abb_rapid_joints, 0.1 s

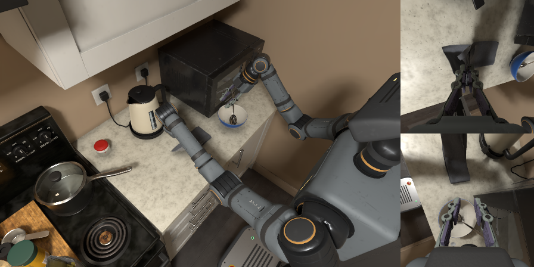R joints 31 22 104 45 -109 -58, 573 -228 1095, 36 36 -86, 92 -31 25, 31. L joints 49 -15 63 10 -106 14, 622 16 1016, 3 -34 -94, 0 -94 34, 4. Torso joints 785. Camera 181 463 1816, 38 -50 -78, -76 -65 4
T_ROB_R: MoveAbsJ [31.5,21.6,104.4,45.0,-108.7,-57.5], vmax, fine, tool0;
T_ROB_R: g_MoveTo 30.9;
T_ROB_L: MoveAbsJ [48.5,-14.9,62.8,10.0,-106.4,14.4], vmax, fine, tool0;
T_ROB_L: g_MoveTo 3.5;
Set_torso [785.0];

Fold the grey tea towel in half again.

T_ROB_L: MoveAbsJ [48.7,-14.9,62.5,10.1,-106.2,14.4], vmax, fine, tool0;
T_ROB_L: g_MoveTo 0.2;
